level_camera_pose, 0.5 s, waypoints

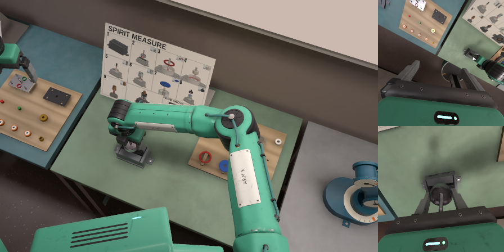R -201 1222 549, -1 100 0, 92 1 -39, 54. L -489 893 602, 1 100 1, 100 -1 -6, 110. Base. Camera 1326, 0 89 45, 100 0 0
R450806387499600500592501461054 L378723401501600501600499494110 B500500500

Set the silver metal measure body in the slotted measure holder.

R450814387499600500592501461045 L378723401500600500600500494110 B501501500
